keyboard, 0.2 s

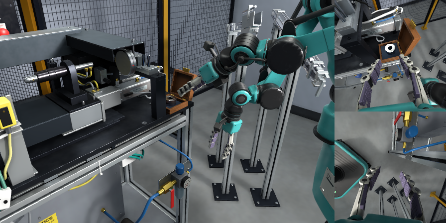R 202 623 862, -19 98 9, -56 -18 81, 60. L 74 349 829, -51 67 55, 74 0 68, 55. Camera 1349, 0 47 89, 100 0 0

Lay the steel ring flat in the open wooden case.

L> d10 r7 s11
